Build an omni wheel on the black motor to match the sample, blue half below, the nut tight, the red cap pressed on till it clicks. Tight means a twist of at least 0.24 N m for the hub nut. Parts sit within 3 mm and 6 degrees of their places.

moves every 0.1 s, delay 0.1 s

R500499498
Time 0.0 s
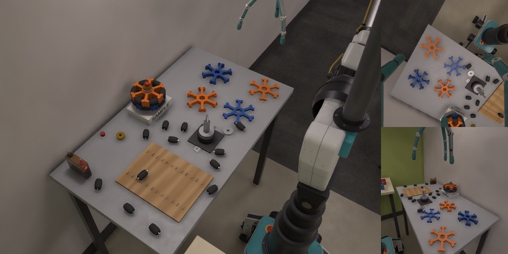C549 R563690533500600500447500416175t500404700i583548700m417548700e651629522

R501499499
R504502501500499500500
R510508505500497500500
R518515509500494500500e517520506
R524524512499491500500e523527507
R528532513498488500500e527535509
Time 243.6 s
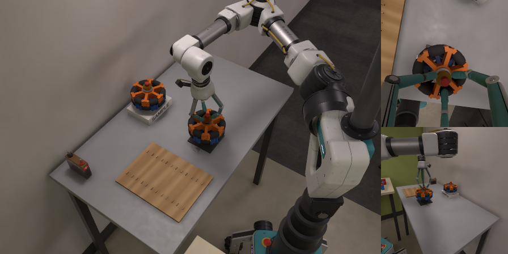C549 R510749480512598516572480566036t500476699i521512699m478513700e556674537

R507454503
R514445508
R522442513e526489508
R526447517e529491508
R527455517
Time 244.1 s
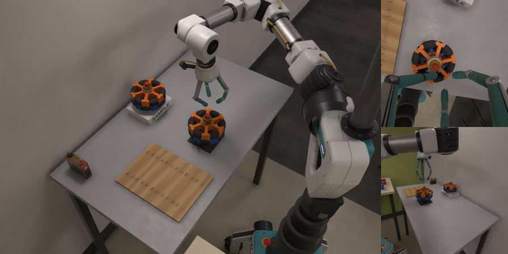C549 R514729483511598516572481566036t500476699i521512699m478513700e561670539

R521468513
R513482507
hold
hold
hold
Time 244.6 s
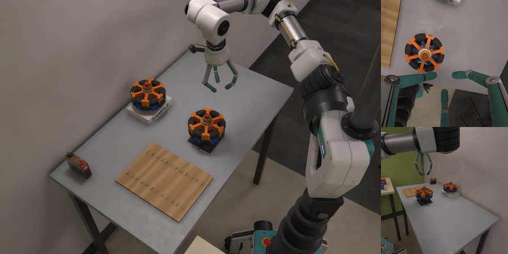C549 R521719488512598516572481566036t500476699i521512699m478513700e568669541

hold
hold
hold
hold
hold
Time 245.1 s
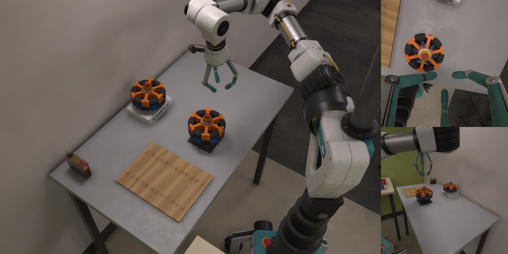C549 R521719488512598516572480566036t500476699i521512699m478513700e568669541

hold
hold
hold
hold
hold
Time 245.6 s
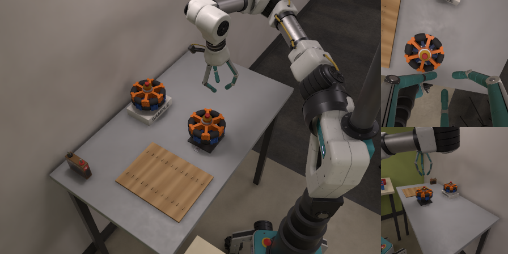C549 R521719488512598516572480566036t500476699i521512699m478513700e568669541

done
